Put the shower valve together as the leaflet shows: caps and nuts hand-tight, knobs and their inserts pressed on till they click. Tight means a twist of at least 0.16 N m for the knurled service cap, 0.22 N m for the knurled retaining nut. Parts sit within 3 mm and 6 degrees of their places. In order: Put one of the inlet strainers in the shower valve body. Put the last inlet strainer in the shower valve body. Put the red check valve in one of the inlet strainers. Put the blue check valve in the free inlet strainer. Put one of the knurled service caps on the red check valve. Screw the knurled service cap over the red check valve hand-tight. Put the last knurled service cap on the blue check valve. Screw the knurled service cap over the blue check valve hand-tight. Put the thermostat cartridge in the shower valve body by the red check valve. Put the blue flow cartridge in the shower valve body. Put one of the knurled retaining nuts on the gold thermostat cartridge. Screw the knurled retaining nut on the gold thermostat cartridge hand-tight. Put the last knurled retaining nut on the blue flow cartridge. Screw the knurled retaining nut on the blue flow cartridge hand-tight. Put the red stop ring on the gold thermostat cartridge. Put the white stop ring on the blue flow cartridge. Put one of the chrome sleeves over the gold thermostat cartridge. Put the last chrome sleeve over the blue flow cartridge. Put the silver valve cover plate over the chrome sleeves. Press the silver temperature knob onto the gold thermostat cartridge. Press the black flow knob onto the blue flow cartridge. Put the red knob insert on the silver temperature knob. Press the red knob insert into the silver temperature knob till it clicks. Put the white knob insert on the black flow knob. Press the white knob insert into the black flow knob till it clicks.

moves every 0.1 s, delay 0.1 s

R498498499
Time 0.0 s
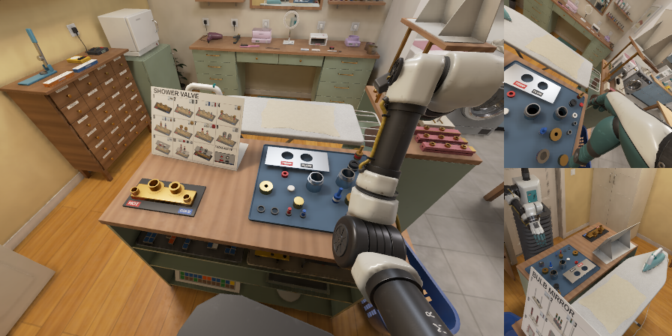C546 R588581356500600500534500594096t515488623i521606624m504606625r487607622l472604602e552591291 E520545

hold
Ri501500500r500489501l500498501
Ri502500500m501500500r500458494l502476507
Rm502500500r502436467l506446496
Rr503448447l507438468
Ri501500500r502475456l504461454
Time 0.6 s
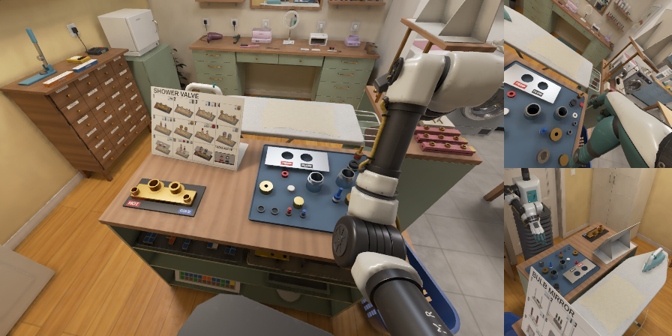C546 R588581356500600500534500594096t515488623i523606624m506606625r489543592l477551599e552591291 E520545

Rl502488462
hold
Rr500501495l501500494
R499499500r500500498l500500498
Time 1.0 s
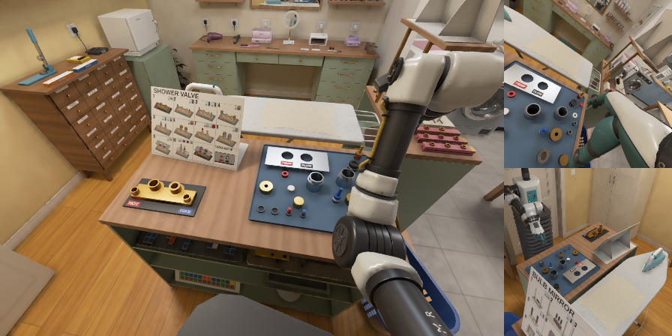C546 R588581356500600500534500594096t515488623i524605624m506606625r490539571l479539561e552591291 E520545

R501501502500502500500r500500498l500500499
R504505506500504500500r500500498
R507510511499507501500r500500498
R511516515499509501500r500501499
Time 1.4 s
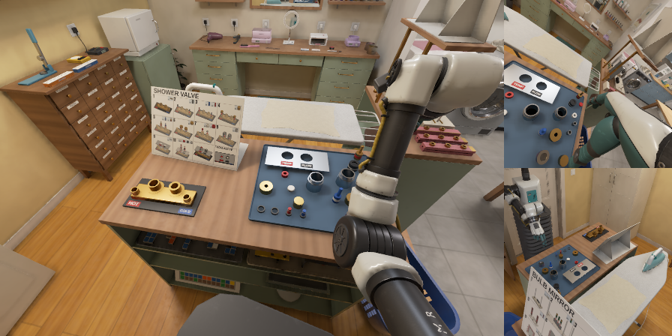C546 R589583358500600500537500593096t515488623i524605624m506606625r490540567l479539560e553591291 E520545

R515520519499511501500r500501499
R517525520499513500500
R519530521499514500500
R521534521500515499500
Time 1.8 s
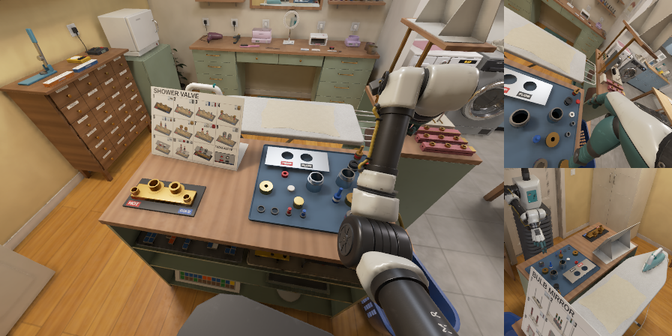C546 R595592366498600498551503586096t515488623i524605624m506606625r490540566l479539560e555591291 E520545

R523537520500515499500
R523540517501515499500
R521540514501514499500
R520540511501513498500
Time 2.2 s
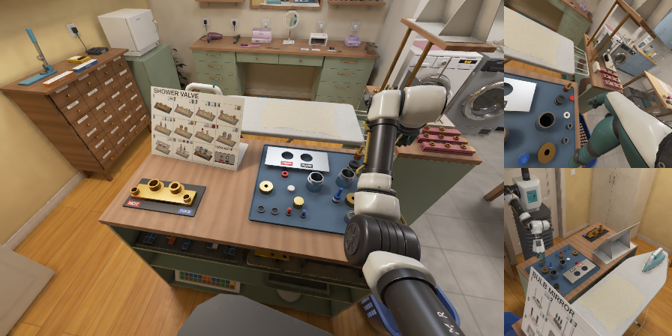C546 R605607373498600498567503574096t515488623i524605624m506606625r490540566l479539560e559590290 E520545

R519539508501511498500
R516536506502509498500
R513531503502508498500
R510525501501506499500
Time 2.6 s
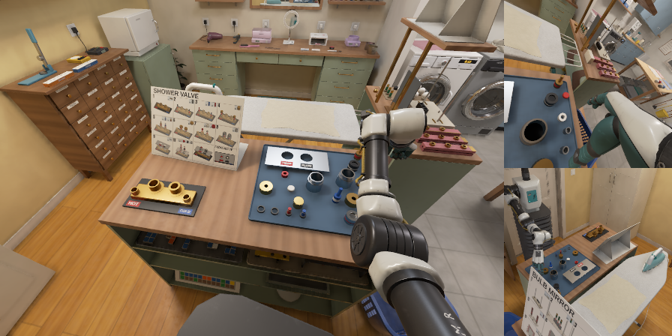C546 R612623377499600499577501564096t515488623i524605624m506606625r490540566l479539560e561590290 E520545

R507518500501504499500
R504511500
R501505499501501500500
R499500499500501500500
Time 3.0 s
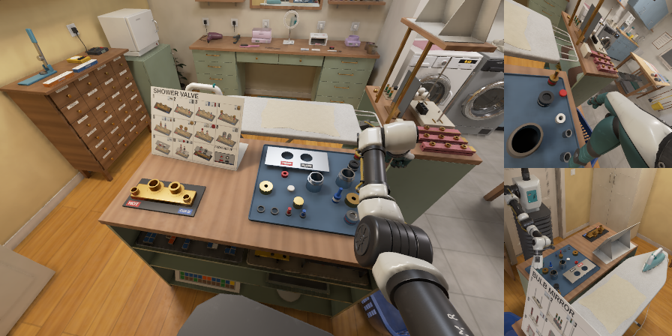C546 R615630377500600500580500560096t515488623i524605624m506606625r490540566l479539560e562590290 E520545

R498498499
hold
hold
hold
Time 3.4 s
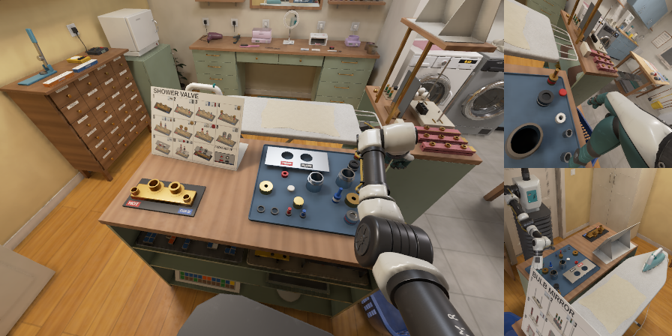C546 R615630377500600500581500559096t515488623i524605624m506606625r490540566l479539560e562590290 E520545

hold
R498497499
R497496498
hold
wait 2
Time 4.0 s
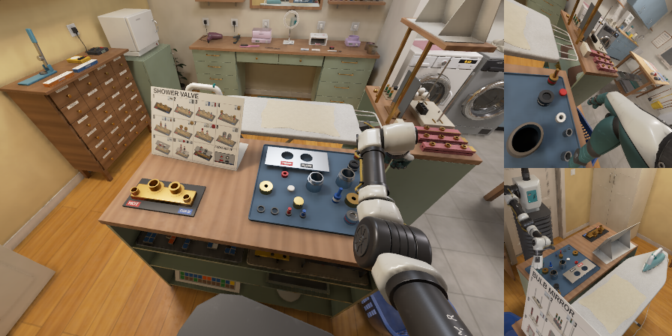C546 R615630377500600500581500559096t515488623i524605624m506606625r490540566l479539560e562591290 E520545

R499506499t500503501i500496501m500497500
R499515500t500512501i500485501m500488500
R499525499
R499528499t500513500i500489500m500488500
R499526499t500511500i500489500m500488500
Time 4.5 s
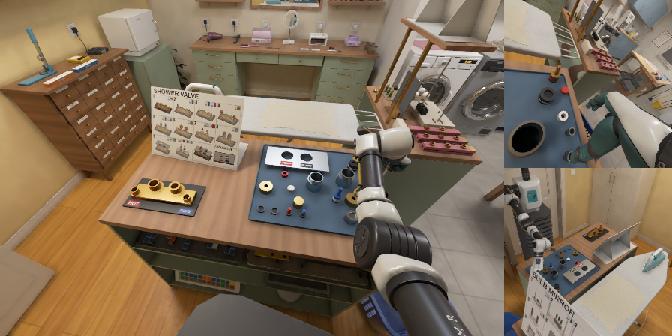C546 R615637377500600500581500559079t515499624i524591626m506595625r490540566l479539560e562591289 E520545

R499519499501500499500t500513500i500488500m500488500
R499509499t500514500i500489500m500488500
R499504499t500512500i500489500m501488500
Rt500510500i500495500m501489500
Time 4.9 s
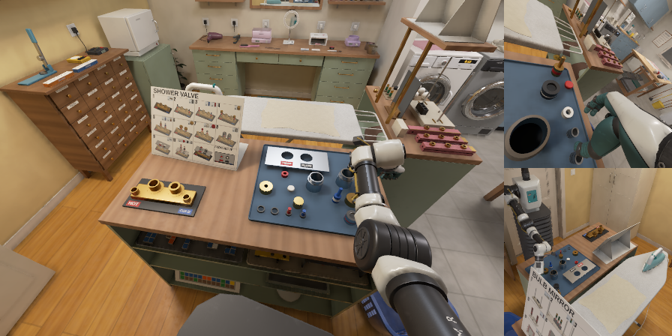C546 R615644377500600500581500559050t515514624i524578626m506581625r490540566l479539560e562592289 E520545

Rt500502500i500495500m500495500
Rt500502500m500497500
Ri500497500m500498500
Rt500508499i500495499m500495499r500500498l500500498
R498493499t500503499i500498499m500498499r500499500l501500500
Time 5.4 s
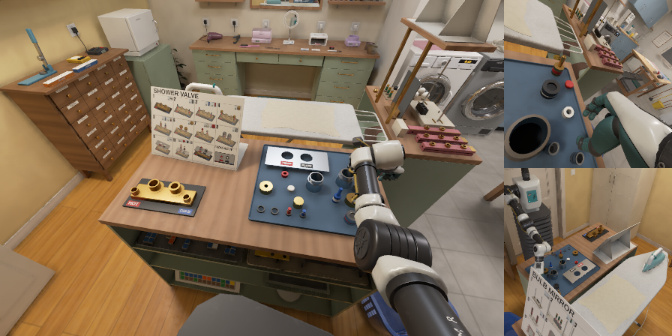C546 R615645377500600500581499559036t515520624i524571626m507572625r490540566l479539560e562592289 E520545

R498485499t500501500i500501500m500501500r500500501
R498475499r500500501l500500501
R499468499t500498501
R499467499i500501500
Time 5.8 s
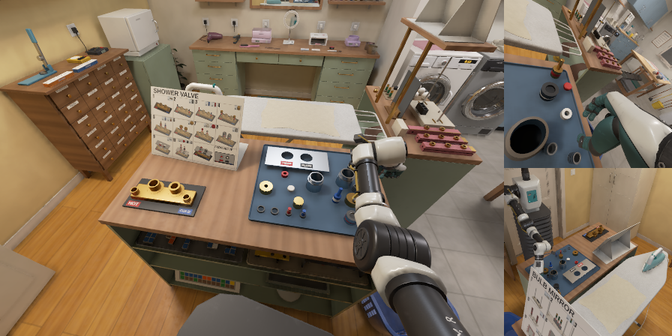C546 R615639377500600501581499559034t515522624i524571625m507572625r490540566l479539560e562592289 E520545

R498473499
R498483499
R499491499
hold
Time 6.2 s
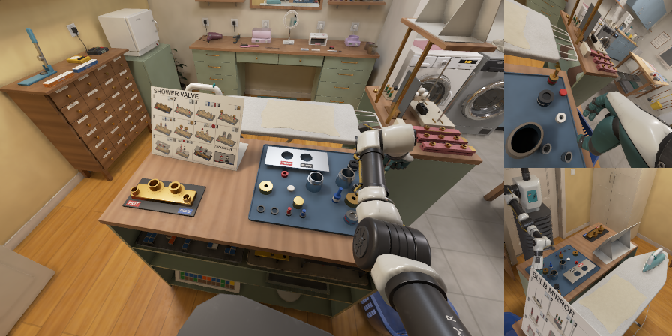C546 R615630377500600500581499559035t515522625i524572625m507572625r490540566l478539560e562591289 E520545

hold
hold
R498498499 B500500501
B501500510
B503499527
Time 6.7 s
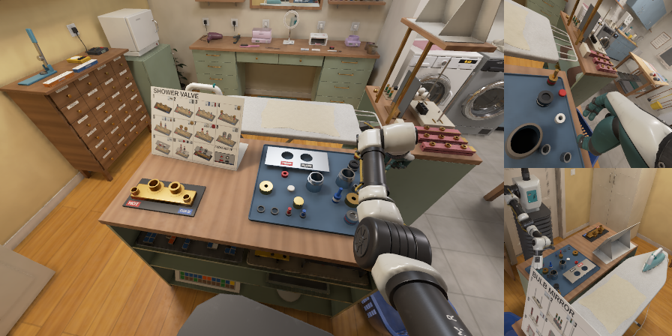C546 R615630377500600500581499559035t515522625i524572625m507572625r490540566l478539560e561591290 E520545

B505499544
B507499555
B507498559
B506498556
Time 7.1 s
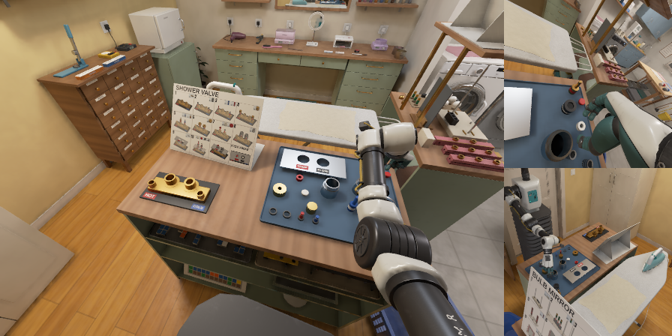C546 R615630377500600500581500559035t515522625i524572625m507572625r490540566l478539560e561591291 E520545

B505499547
B504500532
B502500514
hold
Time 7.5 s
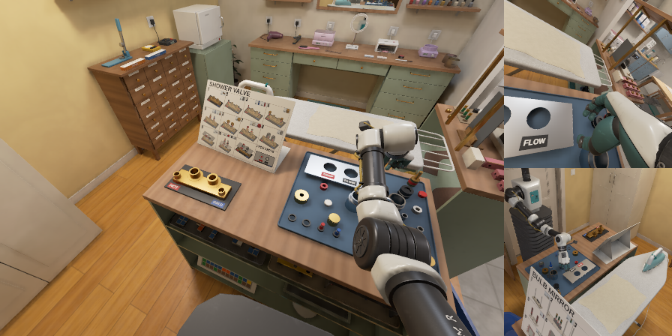C546 R615630377501600500581499559035t515522625i524572625m507572625r490540566l478539560e561591289 E520545

hold
R503498490500503500500 B500500500
R507498481500507500500
R512499470500511500500
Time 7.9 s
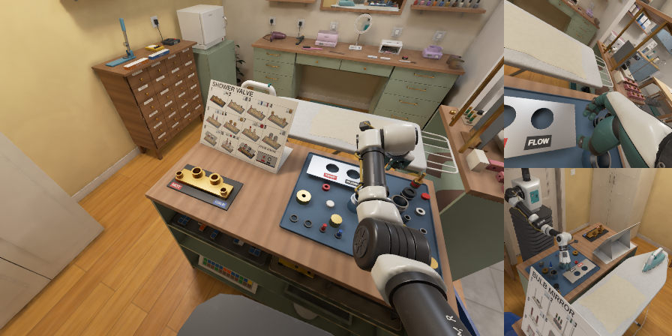C546 R616630375500600500582499557035t515522625i524572625m507572625r490540566l478539560e562594288 E520545

R516498463500514500500
R520498456500516500500
R521498454500516500500
R521499453499517500500
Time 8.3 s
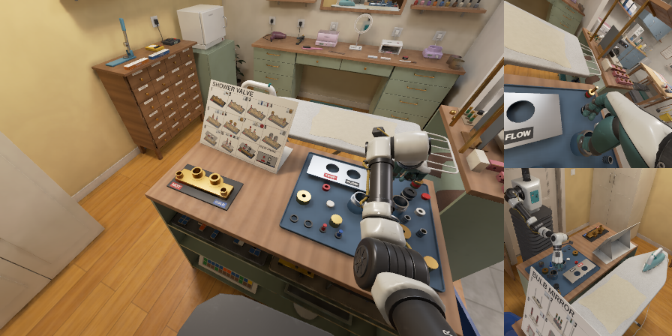C546 R623630360500600501591499540035t515522625i524572625m507572625r490540566l478539560e564604280 E520545

R520500455499517500500
R516505463499514500500
R511510473499510500500
R506514484499506500500
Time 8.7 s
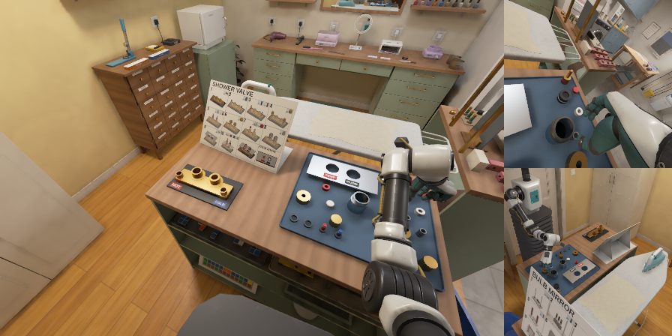C546 R631631344500600500598500521035t515522625i524572625m507572625r490540566l478539560e568610273 E520545

R502513493
R500509498
R499503499500500500500
hold
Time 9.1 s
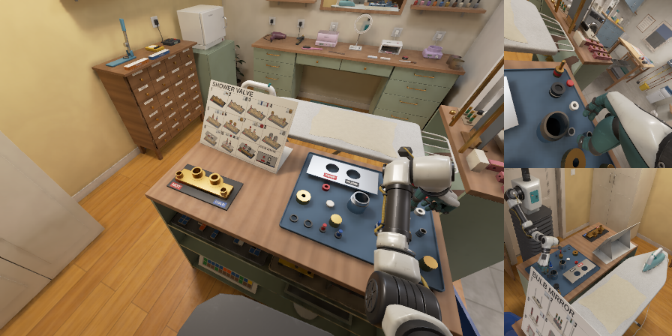C546 R632636342500600500599500517035t515522625i524572625m507572625r490540566l478539560e568611271 E520545

hold
hold
R497508501
R495518502
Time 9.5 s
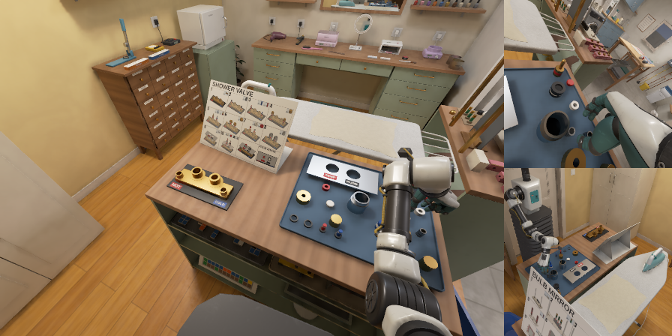C546 R632637342500600500599500517035t515522625i524572625m507572625r490540566l478539560e568612271 E520545

R495528502
R498529501
R499525499
R499517499501500500500
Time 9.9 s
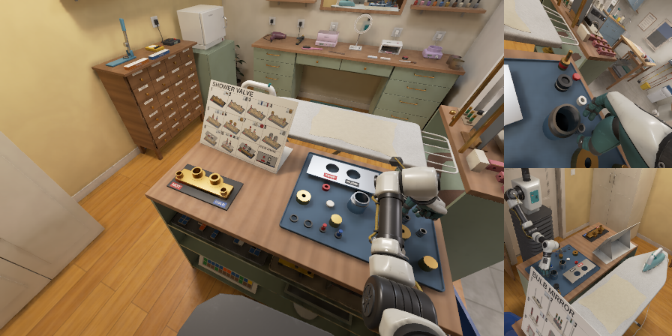C546 R631649342500600499599500517035t515522625i524572625m507572625r490540566l478539560e566613269 E520545

R499508499
hold
hold
Rt500506500i500495500m500495500
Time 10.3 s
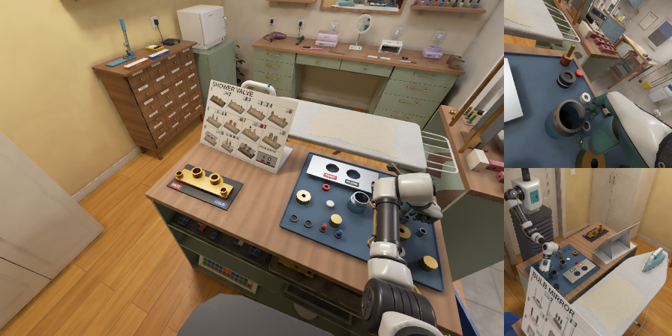C546 R631651342500600500599500517035t515522625i524572625m507572625r490540566l478539560e566614269 E520545

hold
Rt500506500i500495500m500495500
Rt500505500i500495500m500495500
Rt500505500i500495500m500495500
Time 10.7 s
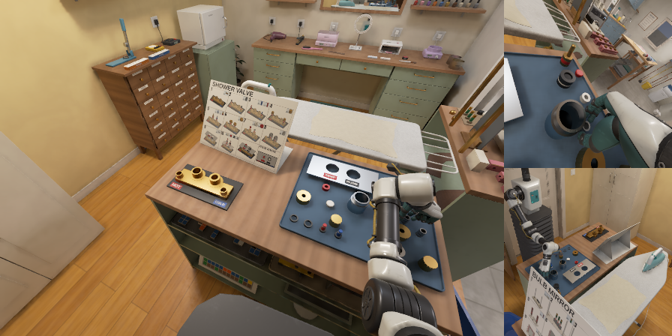C546 R631651342500600500599500517023t515528625i524566625m506566625r490540566l478539560e566614269 E520545

Rt500505500i500495500m500495500
Rt500505500i500495500m500495500
Rt500505500i500495500m500495500
Rt500500499i500495500m500500499
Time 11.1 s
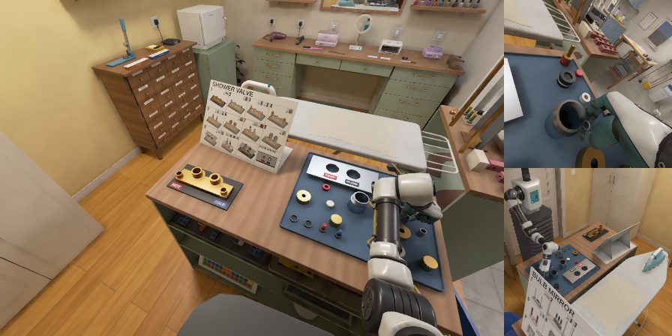C546 R631651342500600500599500517013t515532625i524560626m507561626r490540566l478539560e566614269 E520545

Rm500501499
Rt500510497i499497499m500496498r500500499l501500499
Rt501517496i499496498m499492498r500500497l501500497
Rt501514497i499497499m499494499
